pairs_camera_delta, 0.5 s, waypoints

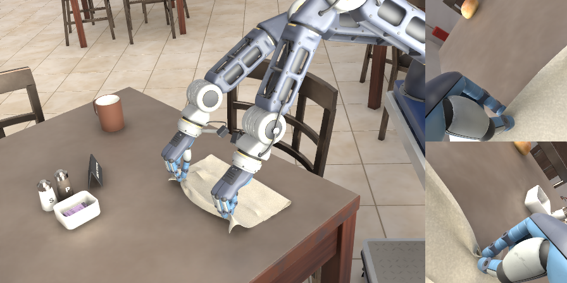R -83 89 1259, 7 86 51, -79 36 -50, 0, tips 13 31 104, 15 43 105, 6 38 53, -8 35 48. L 33 159 1102, 8 85 51, 79 -37 50, 0, tips 13 -32 104, 14 -45 105, 6 -38 55, -9 -36 48. Camera 1501, -8 -85 -52

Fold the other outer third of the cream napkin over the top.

R: position x=+2 y=-12 z=-4 thumb thumb_x=+1 thumb_y=+8 thumb_z=-2 index index_x=+0 index_y=-7 index_z=-3 middle middle_x=+0 middle_y=+0 middle_z=+0 ring ring_x=+0 ring_y=+1 ring_z=-1 | L: position x=+0 y=+0 z=+0 grip=+1 thumb thumb_x=+1 thumb_y=-8 thumb_z=-3 index index_x=+1 index_y=+8 index_z=-3 middle middle_x=+0 middle_y=+0 middle_z=+0 ring ring_x=+0 ring_y=+0 ring_z=+0
